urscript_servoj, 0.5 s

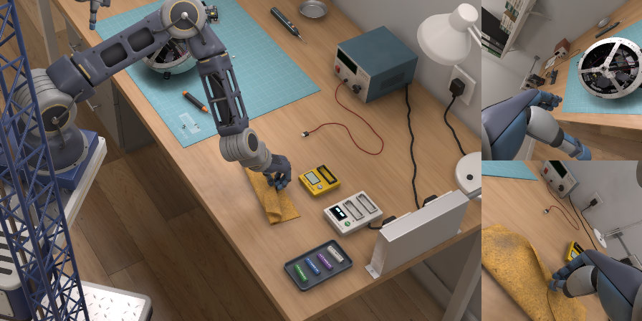R joints 43 67 -44 110 129 49 -121, 371 -638 775, 0 0 -100, 58 -82 0, 0, tips 12 31 105, 15 44 106, 3 43 105, -11 44 103. L joints -26 21 9 121 -76 23 102, 632 -94 993, 0 0 -100, -100 0 0, 81, tips 13 10 103, 18 -89 104, 3 -89 105, -11 -90 102. Torso joints 545. Camera -909 -828 2313, 65 14 -75, 24 -97 2
servoj([0.7555, 1.1695, -0.7635, 1.9188, 2.2592, 0.8586, -2.1112]) # right
rq_move(255) # right
set_thumb([0.012, 0.031, 0.105]) # right
set_index([0.015, 0.044, 0.106]) # right
set_middle([0.003, 0.043, 0.105]) # right
set_ring([-0.011, 0.044, 0.103]) # right
servoj([-0.4576, 0.3645, 0.1534, 2.1094, -1.3235, 0.4065, 1.7729]) # left
rq_move(0) # left
set_thumb([0.013, 0.010, 0.103]) # left
set_index([0.018, -0.089, 0.104]) # left
set_middle([0.003, -0.089, 0.105]) # left
set_ring([-0.011, -0.090, 0.102]) # left
set_torso([0.545])

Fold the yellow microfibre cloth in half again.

servoj([0.7535, 1.1394, -0.7720, 1.9068, 2.2158, 0.8375, -2.0758]) # right
rq_move(168) # right
set_thumb([0.013, 0.020, 0.105]) # right
set_index([0.018, 0.059, 0.106]) # right
set_middle([0.003, 0.059, 0.105]) # right
set_ring([-0.011, 0.059, 0.102]) # right
